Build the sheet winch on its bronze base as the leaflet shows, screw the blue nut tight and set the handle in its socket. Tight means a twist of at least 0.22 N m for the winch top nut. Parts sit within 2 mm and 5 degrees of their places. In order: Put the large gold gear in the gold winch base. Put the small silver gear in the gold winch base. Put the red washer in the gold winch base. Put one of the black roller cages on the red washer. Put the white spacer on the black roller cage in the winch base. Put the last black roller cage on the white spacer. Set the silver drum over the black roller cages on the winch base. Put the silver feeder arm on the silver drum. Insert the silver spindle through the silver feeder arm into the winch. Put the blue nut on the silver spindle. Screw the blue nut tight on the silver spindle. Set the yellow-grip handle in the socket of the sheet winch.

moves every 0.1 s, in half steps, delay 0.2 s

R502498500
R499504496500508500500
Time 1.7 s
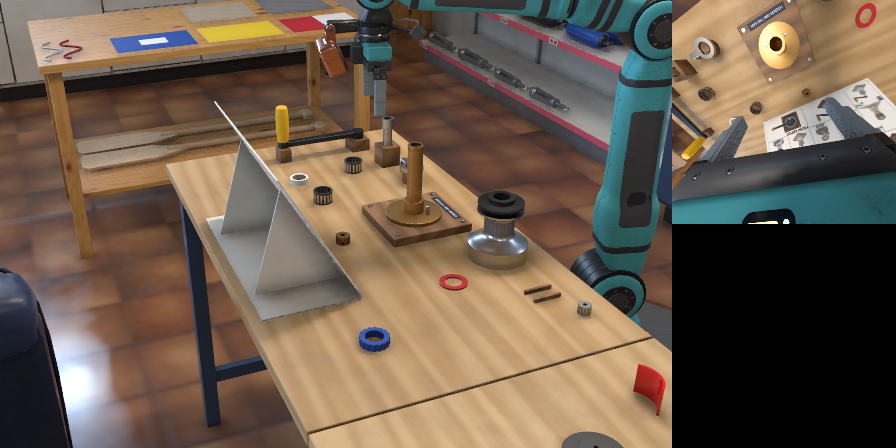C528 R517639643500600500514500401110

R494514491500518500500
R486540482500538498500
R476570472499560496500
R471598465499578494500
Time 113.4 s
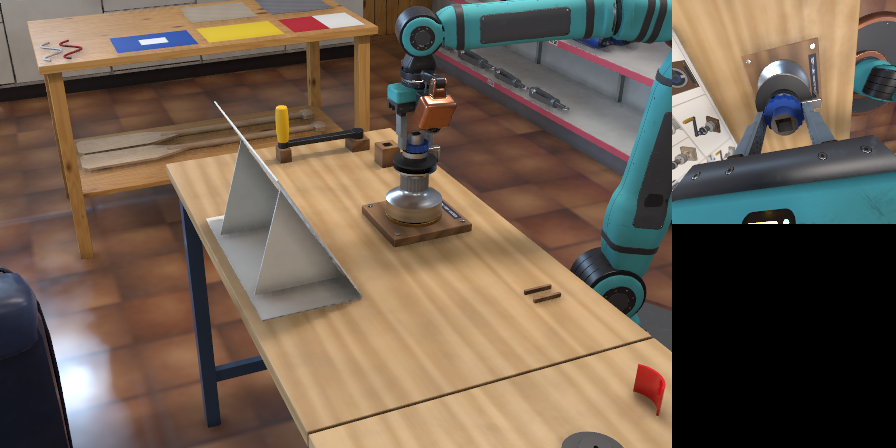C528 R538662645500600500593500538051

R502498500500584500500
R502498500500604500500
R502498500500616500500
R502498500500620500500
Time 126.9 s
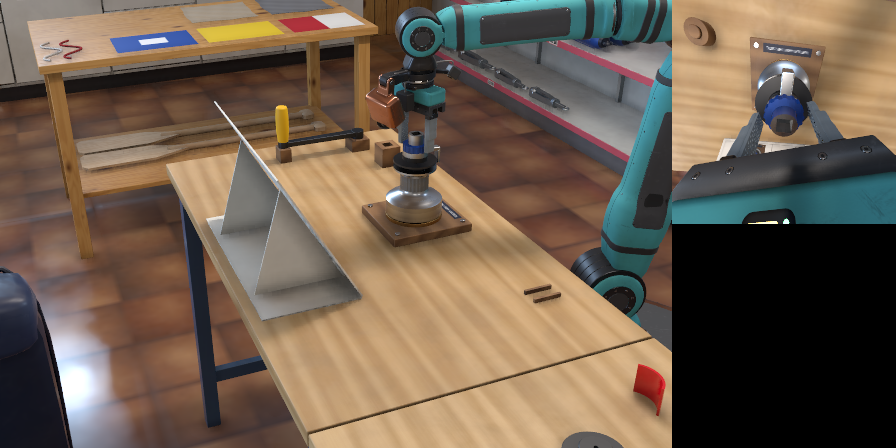C528 R539662645500600500572500431063

R502496502500382500500
R502498500500400500500
R502498500500422500500
R502498500500454500500
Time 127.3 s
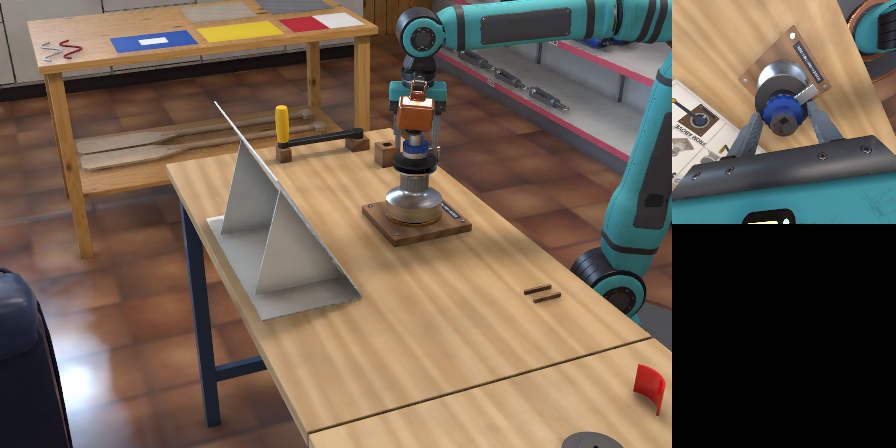C528 R539662645500600500600500502063

hold
hold
hold
R502498500500500500460
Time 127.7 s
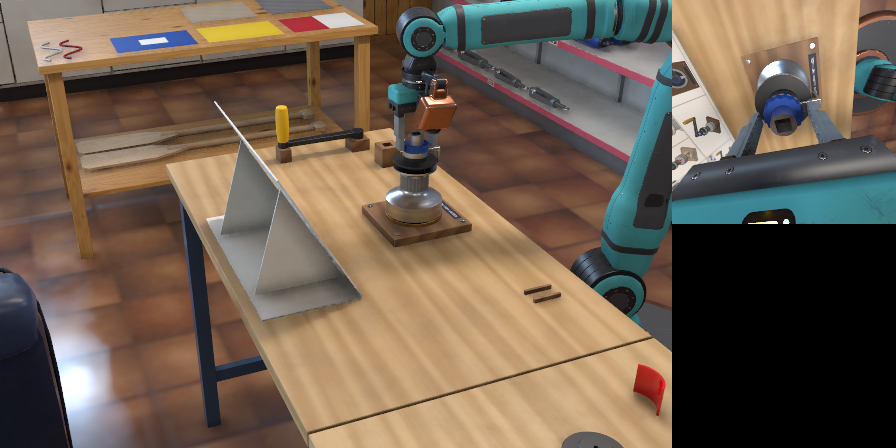C528 R539662645500600500593500538063

R502498500500500500460
R502498500500500500460
R502498502500500500490
R502498502500500500490
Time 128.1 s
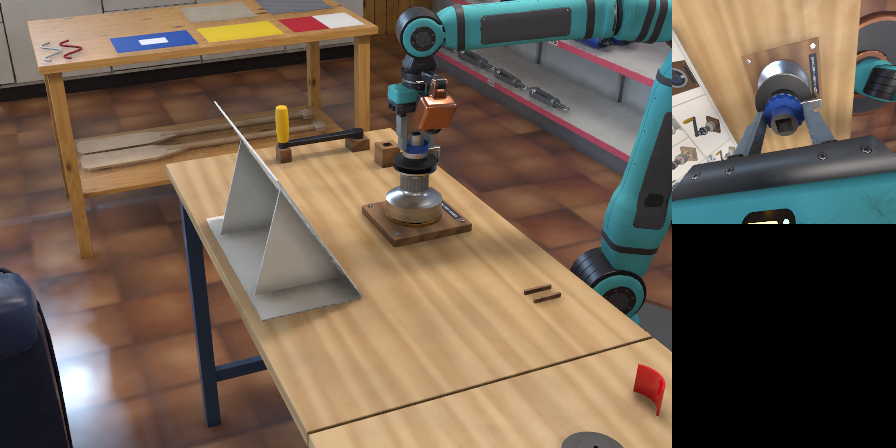C528 R538662644500600500593500538051

R502498502500500500490
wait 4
R502498502500526500500
R502498502500554500500
R502498502500586500500
R502498502500606500500
R502498502500620500500
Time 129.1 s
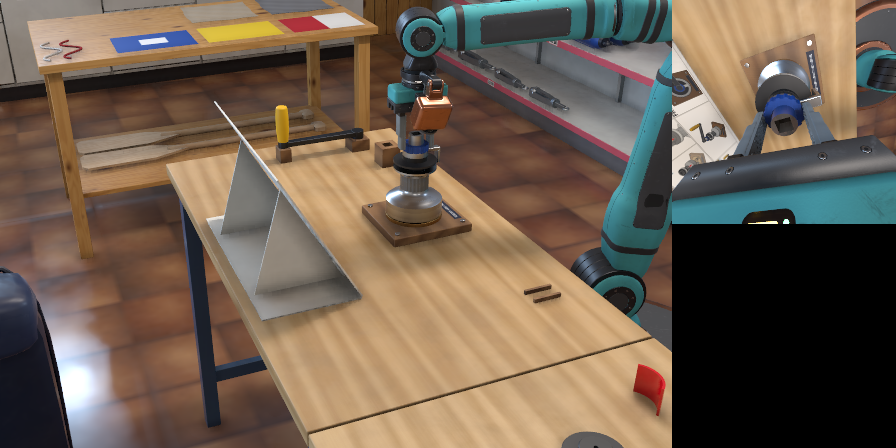C528 R538662644500600500598500517051

R502498502500624500500
R502498502500626500500
R502498502500626500500
R502498502500624500500
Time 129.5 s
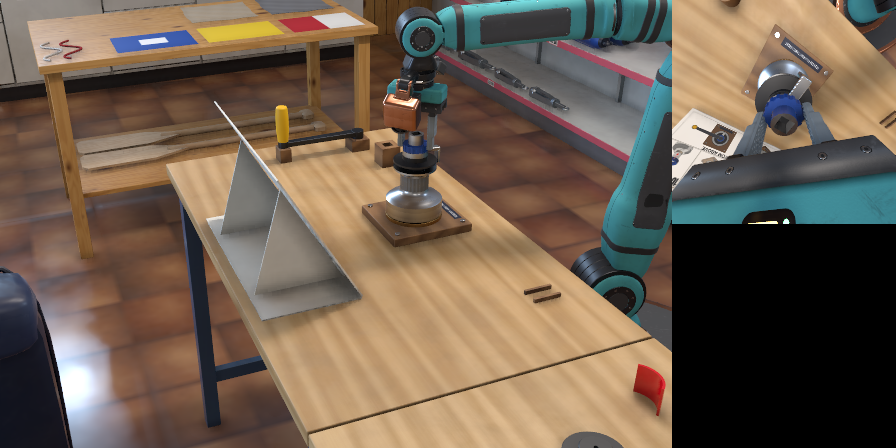C528 R538662644500600500583500445051

R502498502500624500500
R502498502500624500500
R502498502500626500500
R502498502500626500500
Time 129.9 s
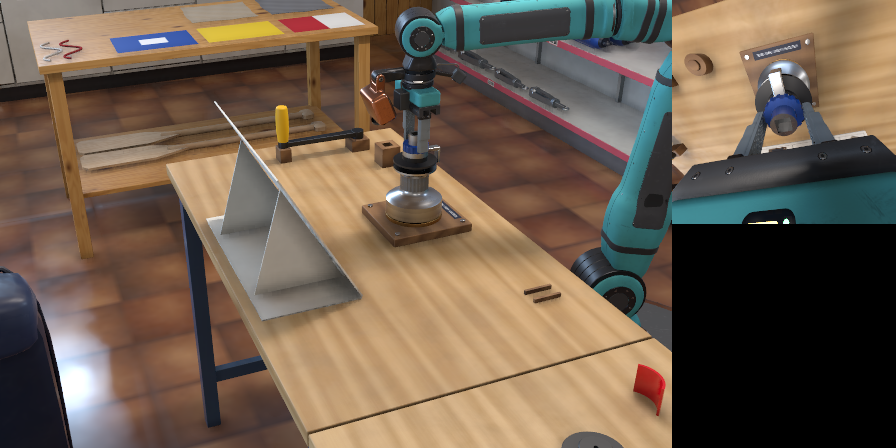C528 R538662645500600500528500404051

R502498502500624502500
R502498502500624502500
R502498502500624500500
R502498502500624500500
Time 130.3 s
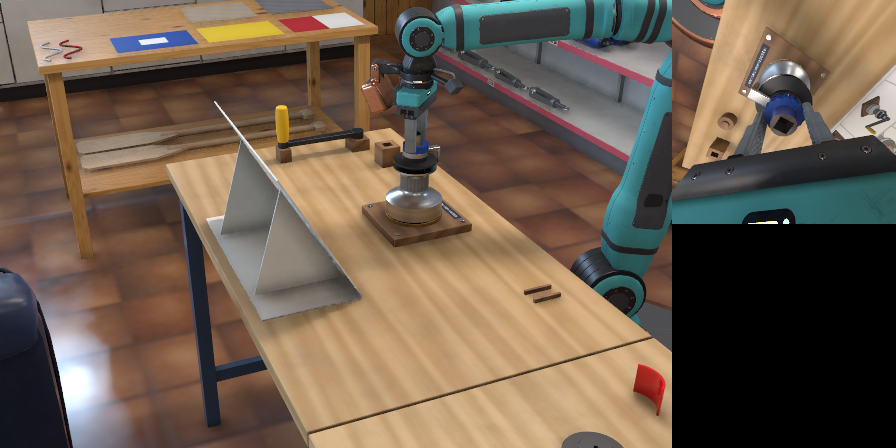C528 R538662645500600500450500414051

R502498500500624500500
R502498500500624500500
R502498500500624500500
R502498502500624500500
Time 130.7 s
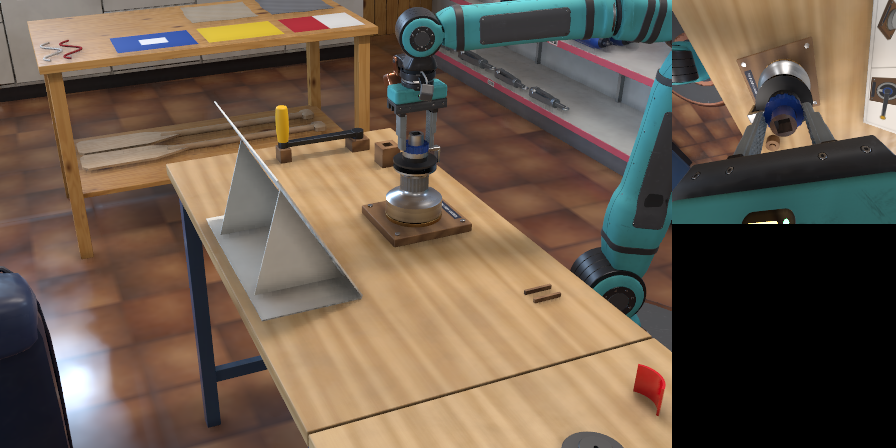C528 R538662645500600500403500476051

R502498502500620500500
R502498502500604500500
R502498500500582500500
R502498500500550500500
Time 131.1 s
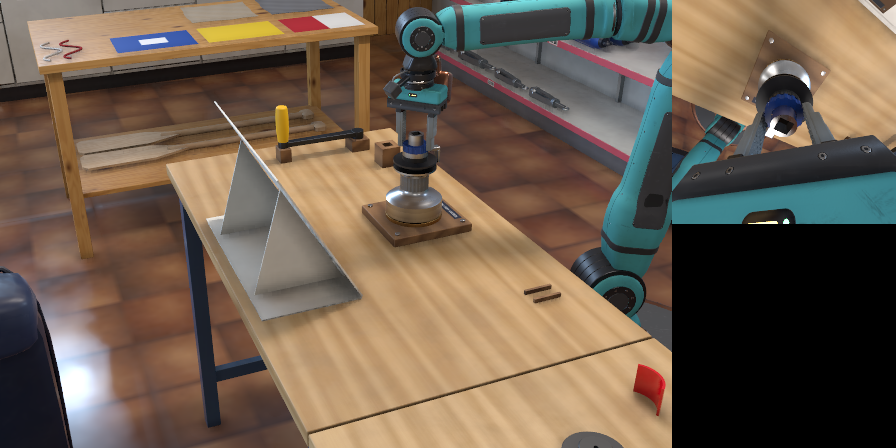C528 R538662645500600500420500560051

hold
hold
hold
hold
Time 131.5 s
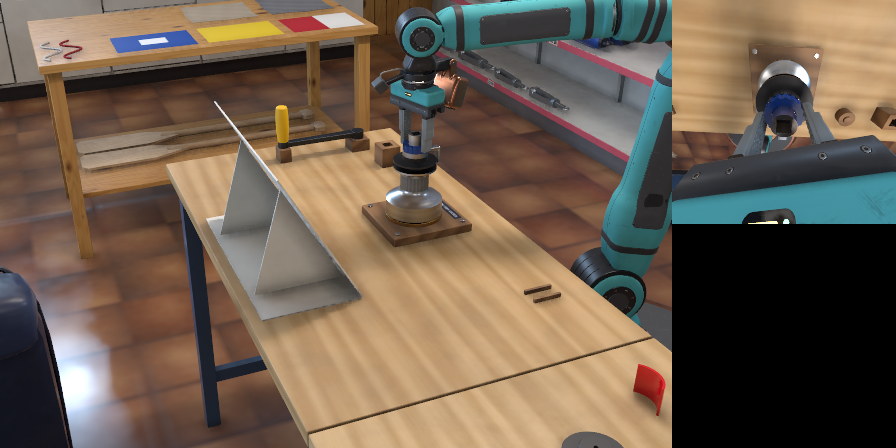C528 R538662645500600500439500579051

hold
R502500502
hold
hold
R502500502500506500514
R502500502500506500512
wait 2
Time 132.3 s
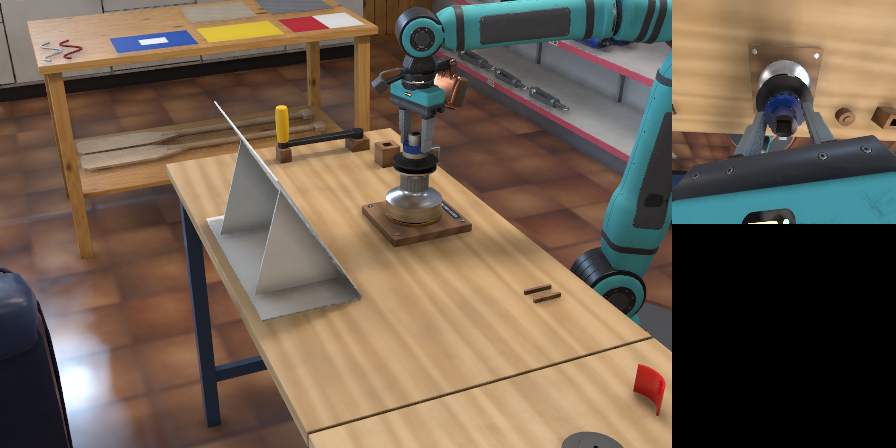C528 R538662645500600500439500579061

hold
hold
R502478500
R503454504502498500500
R506424519504484497500
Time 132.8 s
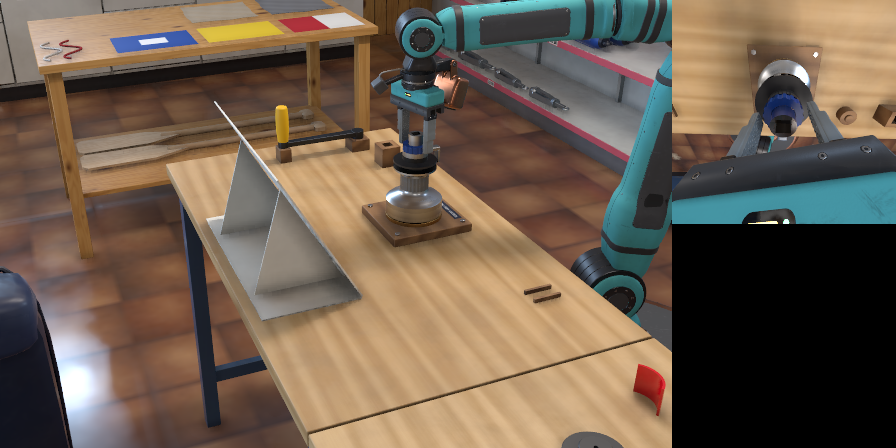C528 R539662645500600500441500581063

R504410542507466493500
R497424576512442487500
R484450603520422486500
R471484620526410485500
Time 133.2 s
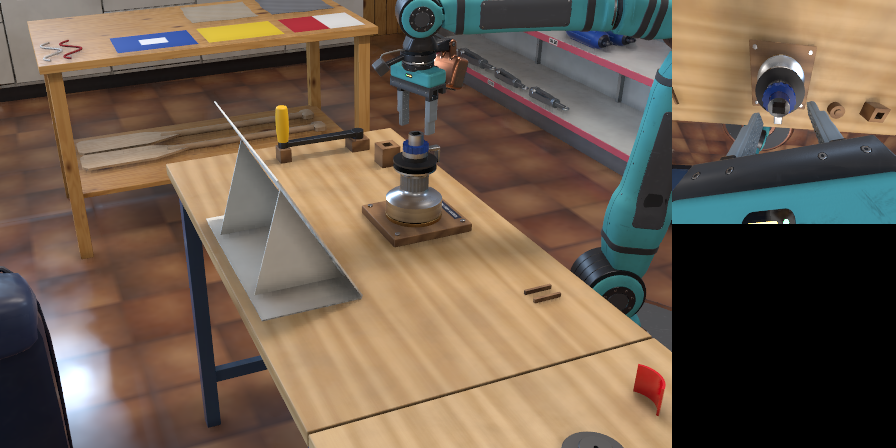C528 R539649650503600503430500572063

R459506624528404488500
R449524624531404492500
R443534623532402498500
R438542622533402504500
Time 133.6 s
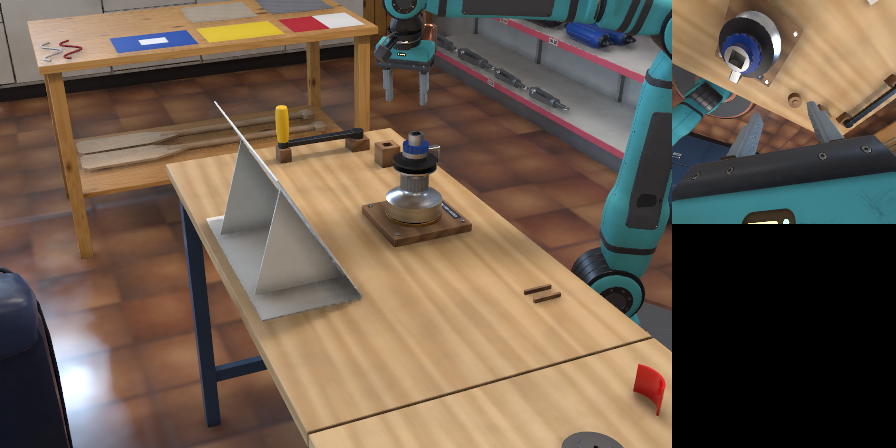C528 R534645668505598518405500530063

R434546621532402508487
R430552620531402512500
R429554616528404517500
R435552605522412520500
